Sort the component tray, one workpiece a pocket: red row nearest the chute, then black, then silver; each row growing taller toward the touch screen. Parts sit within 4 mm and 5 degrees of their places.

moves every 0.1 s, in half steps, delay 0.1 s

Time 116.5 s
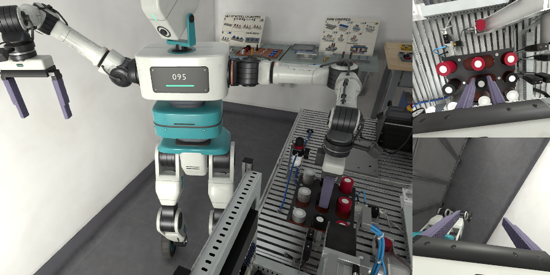C531 R378590437500600500401500513128e359531509 L579648401499600500457499410035e608580471

hold
hold
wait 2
L500480500
L500460500
L491442504
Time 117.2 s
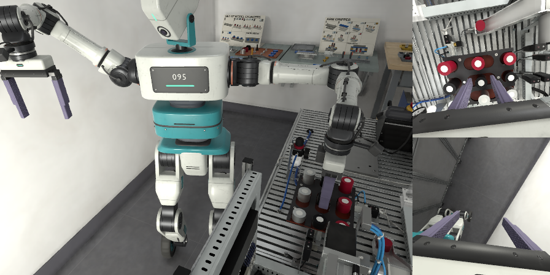C531 R378590437500600500401500513128e359531509 L579646401499600500456499410053e608580471

L480432509
L464426518
L453426523
L448428527502500499500
L448434527e490474485
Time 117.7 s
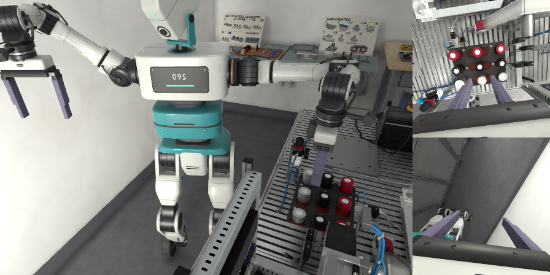C531 R378590437500600500401500513128e359531509 L570627406500600499457499410053e607576470

L459454521
L473476514
L487492506
hold
hold
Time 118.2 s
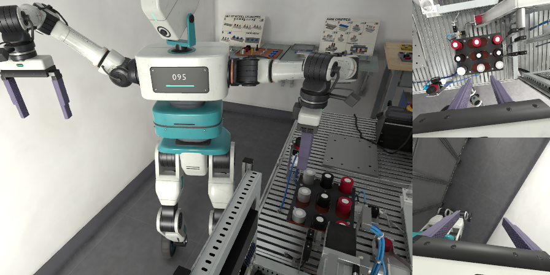C531 R378590437500600500401500513128e359532509 L563618410500600500456500410053e605572467

hold
hold
hold
hold
hold
